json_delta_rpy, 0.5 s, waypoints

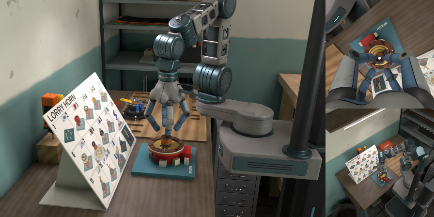R 358 157 135, 0 0 -100, 97 25 0, 43, tips 0 -32 157, 30 0 156, 0 30 156, -30 0 156. Base. Camera 260 1147 582, 11 -93 -36, -99 -12 2

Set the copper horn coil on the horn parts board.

{"arm": {"position": {"x": 0.1, "y": -0.9, "z": -14.1}, "rotation": {"roll": 0.2, "pitch": -0.1, "yaw": 0.2}, "grip": 0.30, "thumb": {"thumb_x": 0.0, "thumb_y": -1.6, "thumb_z": 0.5}, "index": {"index_x": 4.1, "index_y": 0.0, "index_z": 0.9}, "middle": {"middle_x": 0.0, "middle_y": 4.1, "middle_z": 1.0}, "ring": {"ring_x": -4.1, "ring_y": 0.0, "ring_z": 0.9}}, "base": {"forward": 0.1, "left": 0.0, "turn_left": 0.0}}
